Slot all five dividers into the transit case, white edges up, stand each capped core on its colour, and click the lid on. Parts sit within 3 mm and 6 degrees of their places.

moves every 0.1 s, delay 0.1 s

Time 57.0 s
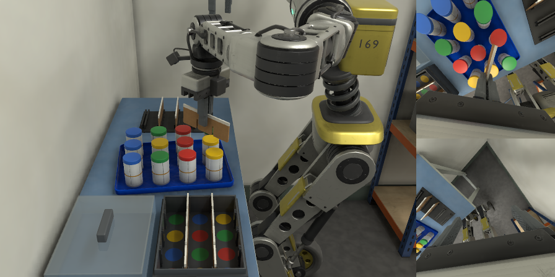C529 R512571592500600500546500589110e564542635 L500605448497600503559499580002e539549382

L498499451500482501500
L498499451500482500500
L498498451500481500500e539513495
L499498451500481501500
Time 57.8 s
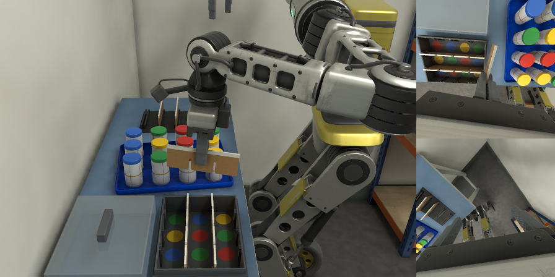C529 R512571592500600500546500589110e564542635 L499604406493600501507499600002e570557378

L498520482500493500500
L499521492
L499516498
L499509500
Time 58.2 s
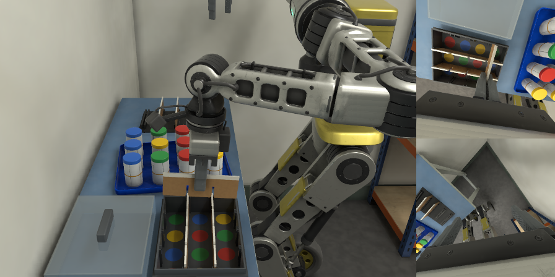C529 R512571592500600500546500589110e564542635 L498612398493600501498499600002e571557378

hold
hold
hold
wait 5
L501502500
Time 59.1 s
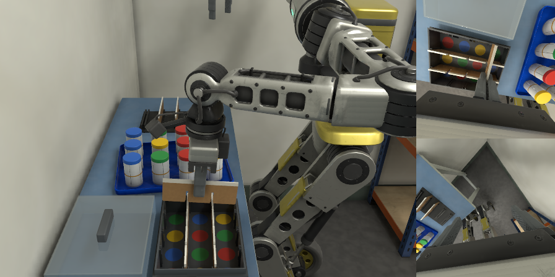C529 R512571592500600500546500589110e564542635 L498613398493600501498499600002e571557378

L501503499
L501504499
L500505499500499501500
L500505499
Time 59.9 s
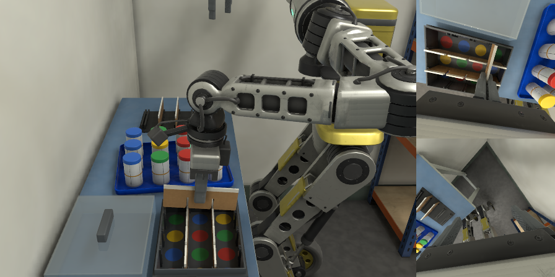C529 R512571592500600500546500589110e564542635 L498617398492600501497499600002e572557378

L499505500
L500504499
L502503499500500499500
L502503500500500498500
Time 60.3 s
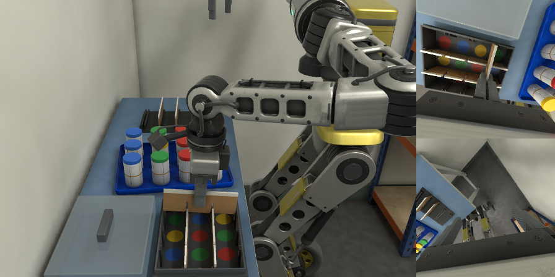C529 R512571592500600500546500589110e564542635 L499619398493600501497499600002e572556378

L500503500
L500503500500500498500
L500502500500500498500
L500503500500500498500
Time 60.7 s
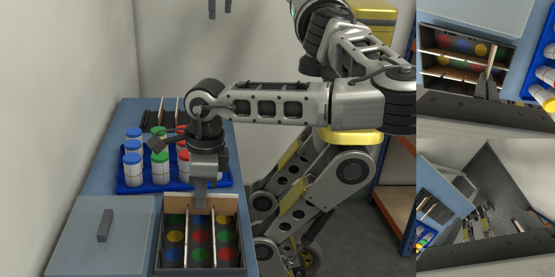C529 R512571592500600500546500589110e564542635 L499620398495600501497499600002e570556378

L500503500500500498500
L500504500500500497500
L500504501
L500506501
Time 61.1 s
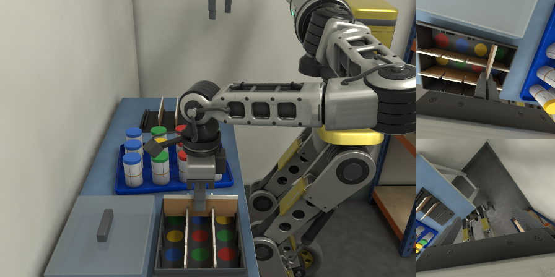C529 R512571592500600500546500589110e564542635 L498622398499600501497499600002e567555378

L500508500
L500508499500500499500
L500507500
L500508500
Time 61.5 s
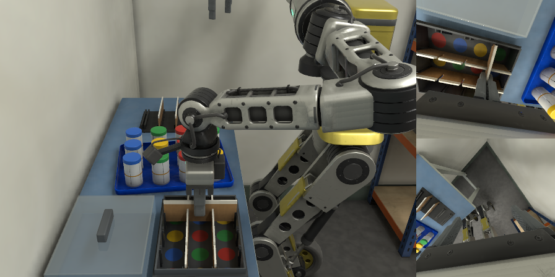C529 R512571592500600500546500589110e564542635 L498625398500600501497499600002e566555378

L500508500
L500508499
L500507499
hold
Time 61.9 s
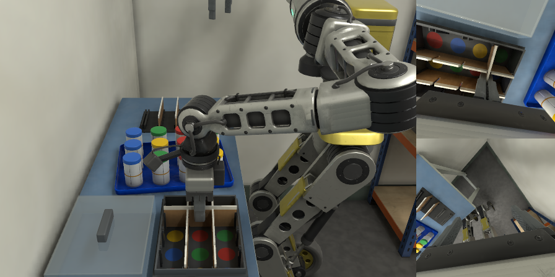C529 R512571592500600500546500589110e564542635 L498629398500600501497499600002e565555378

hold
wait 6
L500501499500500501524
hold
L499501500
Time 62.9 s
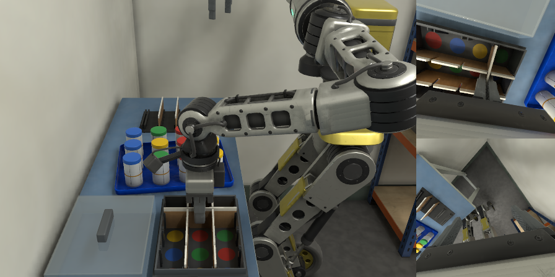C529 R512571592500600500546500589110e564542635 L498629398499600501497499600026e566555378

L499500501e500504501
hold
L500499500500500500500
hold
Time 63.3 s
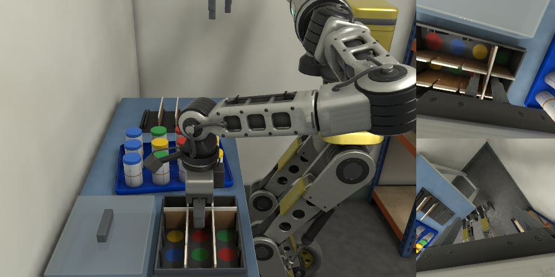C529 R512571592500600500546500589110e564542635 L498629398499600501497499600026e566556378

hold
hold
L500494500
L500486500
L500478500
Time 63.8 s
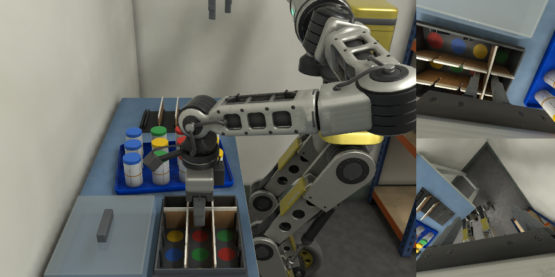C529 R512571592500600500546500589110e564542635 L498626398499600501497499600026e566556378

L499472501
L499468504500501500500
L498467509500503500500
L496475521500508499500
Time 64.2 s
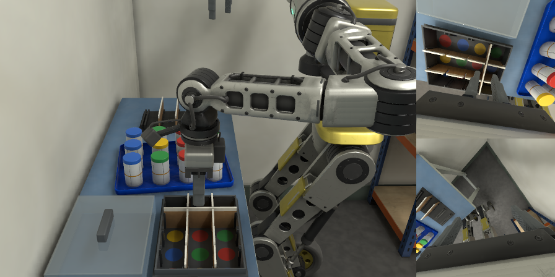C529 R512571592500600500546500589110e564542635 L498613400499600501499499600026e567556378

L494485534500514499500
L494494542500517500500
L494498546500517500500
L493501549500518500500
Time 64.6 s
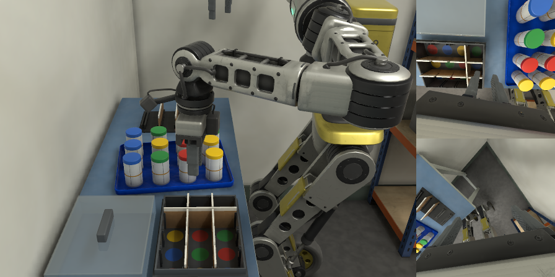C529 R512571592500600500546500589110e564542635 L495608417499600500523500597026e556553378

L493502549500518500500
L493501548500518500500
L493500548500518500500
L492500548501518500500
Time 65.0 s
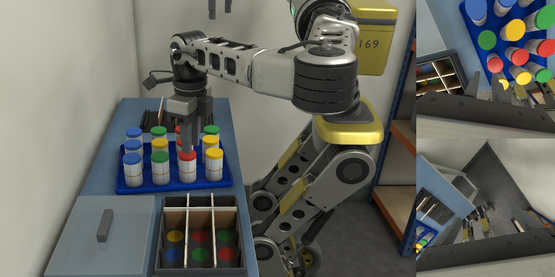C529 R512571592500600500546500589110e564542635 L492609438500600500548500587026e538549383

L491501547501518500500e456490522
L492502546500518500500
L492501547500518500500
L493500548501518500500e461492533
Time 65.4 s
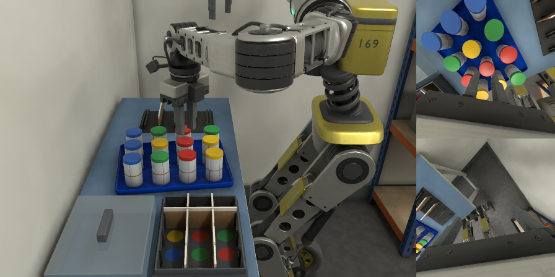C529 R512571592500600500546500589110e564542635 L488609459500600500571500571026e518546394

L492499548501518500500
L491499547500518500500
L492499548500518500500
L492500547501518501500
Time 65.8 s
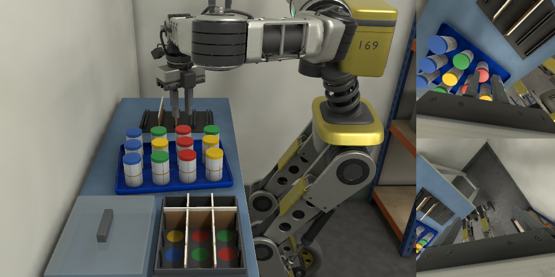C529 R512571592500600500546500589110e563542635 L485609480501600500587500549026e503543411

L492500546501518501500e477498542
L493501546500518500500
L493501547500517500500
L493502545501517500500
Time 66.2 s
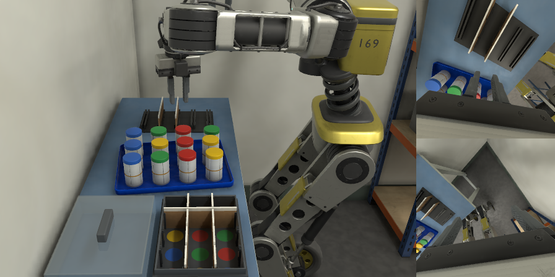C529 R512571592500600500546500589110e564542635 L481610500500600500597500524026e493544430

L493504542501516501500
L494513533500513501500e494506534
L496522524500509500500
L497525512501505500500
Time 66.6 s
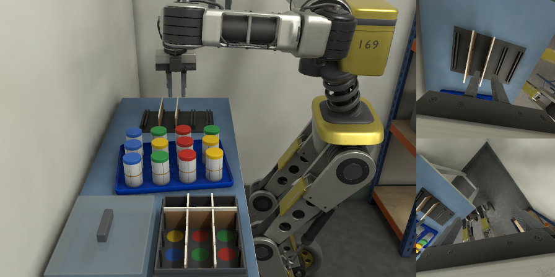C529 R512571592500600500546500589110e564542635 L479615515500600500600500504026e490547446

L498524503
L500523499
L501521499
L501518500
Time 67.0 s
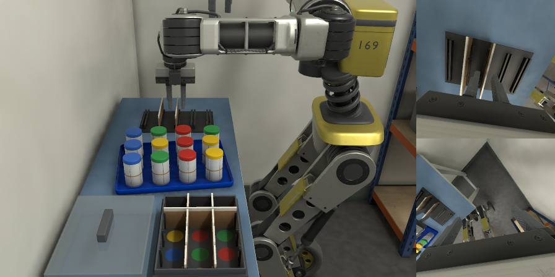C529 R512571592500600500546500589110e563542635 L479625516500600500600500502026e490553447

L501514500
L501507500
hold
hold
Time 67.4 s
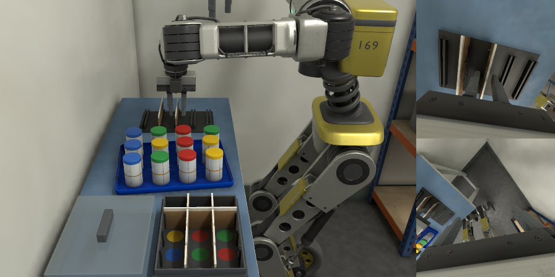C529 R512571592500600500546500589110e564542635 L479629516500600501600500502026e490555447

L500500500
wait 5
L499500500500500500486
L499500500500500500483
L499500501
L500500501500500500492
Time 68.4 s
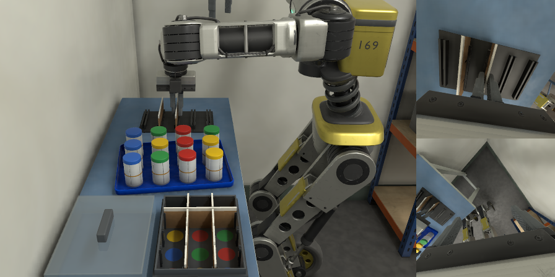C529 R512571592500600500546500589110e564542635 L479629516500600501600500502008e490555447

L500500500
hold
hold
hold
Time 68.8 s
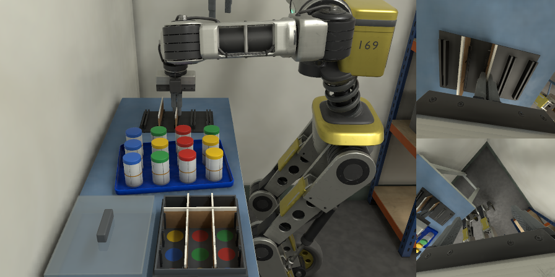C529 R512571592500600500546500589110e564542635 L479629516500600501600500502002e490555447

L500493500
L500485500e499489500
L500478500
L499472499
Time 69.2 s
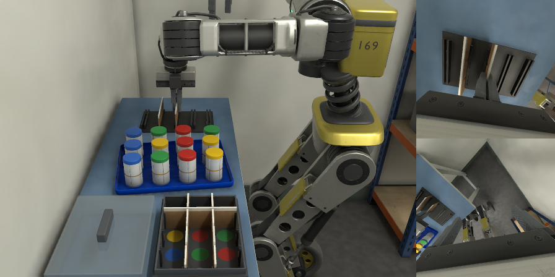C529 R512571592500600500546500589110e563543635 L479623516500600501600500502002e490551447

L499468499
L500468497499499500500
L503469488499495500500
L505472478500492500500e505482477
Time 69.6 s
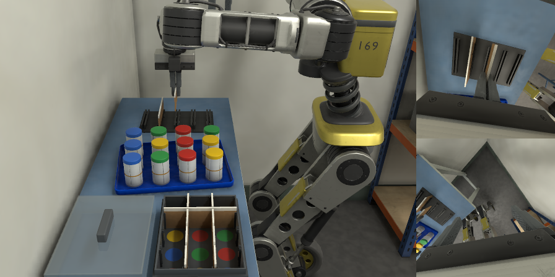C529 R512571592500600500546500589110e563542635 L479609514500600500600500506002e491545443

L506482466501488500500
L507493458500485500500
L507498455500484499500
L507499454500484499500
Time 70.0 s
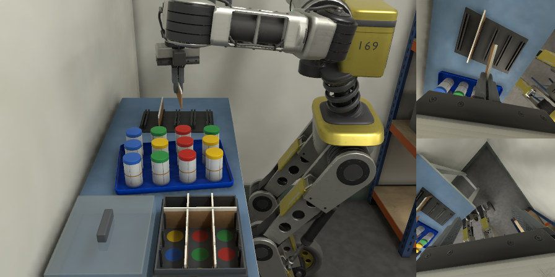C529 R512571592500600500546500589110e563543635 L482604497499600501597500526002e495541426

L507500452501484500500e522498454
L506500451501484500500
L506500452500484500500
L506500452500484500500
